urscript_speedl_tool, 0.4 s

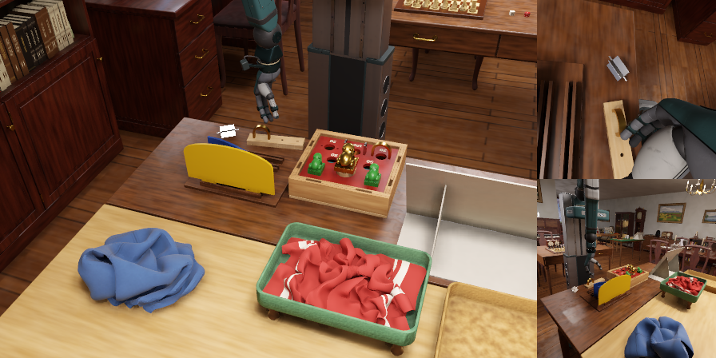R -31 863 1381, 25 80 -55, -34 60 72, 57, tips 15 11 124, 21 82 126, 4 83 125. Base. Camera 972, -3 62 78, 100 5 0

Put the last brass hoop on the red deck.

speedl(in_tool([0.054, 0.061, -0.026, 0.00, 0.78, 1.03]), a=5)
rq_move(103)
set_thumb([0.000, 0.000, 0.000])
set_index([0.000, 0.000, 0.000])
set_middle([0.000, 0.000, 0.000])
set_base([0.000, 0.000, 0.000])
